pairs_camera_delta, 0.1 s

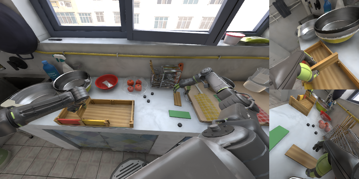R 380 23 745, -1 71 71, -97 -18 16, 69, tips 15 4 124, 23 89 125, 6 89 125, -10 40 66, -22 39 60. L -347 119 601, 6 56 83, 99 4 -10, 3, tips 16 -33 125, 23 -52 125, 7 -51 123, -10 -43 55, -22 -42 51. Base. Head -25 45. Camera 613, 0 -71 -71

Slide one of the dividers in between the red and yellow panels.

R: position x=+0 y=+0 z=+0 index index_x=+0 index_y=+0 index_z=+0 middle middle_x=+0 middle_y=+0 middle_z=+0 ring ring_x=+0 ring_y=+0 ring_z=+0 little little_x=+0 little_y=+0 little_z=-1 | L: position x=+1 y=+3 z=+2 rotation rx=-0.1 ry=+0.3 rz=+0.3 grip=-3 thumb thumb_x=+1 thumb_y=-27 thumb_z=-11 index index_x=-3 index_y=+12 index_z=-5 middle middle_x=-3 middle_y=+13 middle_z=-8 ring ring_x=+0 ring_y=+0 ring_z=+0 little little_x=+1 little_y=+0 little_z=+0 | base forward=+0 left=+0 turn_left=+0.0
